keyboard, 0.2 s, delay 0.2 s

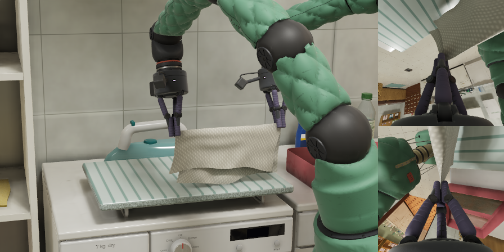R 236 379 1572, 10 93 -34, -68 32 67, 3. L -30 377 1474, 10 94 -34, 97 -2 24, 4. Camera 592, 0 24 97, 100 -1 0

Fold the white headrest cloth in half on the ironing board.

R> x3 L> x3
